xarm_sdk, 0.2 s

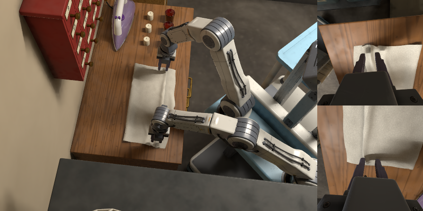R 338 -571 38, 6 -6 -100, 71 -70 8, 24. L 589 -308 42, 5 -5 -100, 71 -70 7, 23. Camera 926 70 1440, -29 -32 -90, -78 63 2
right.set_servo_cartesian([338.0, -570.6, 37.6, 175.3, -0.2, 45.1])
right.set_gripper_position(252)
left.set_servo_cartesian([589.0, -308.2, 41.6, 176.3, -0.1, 45.1])
left.set_gripper_position(243)

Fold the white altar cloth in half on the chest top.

right.set_servo_cartesian([320.1, -553.0, 36.4, 178.7, -0.2, 45.1])
left.set_servo_cartesian([571.4, -285.1, 39.5, 179.2, 0.1, 45.1])
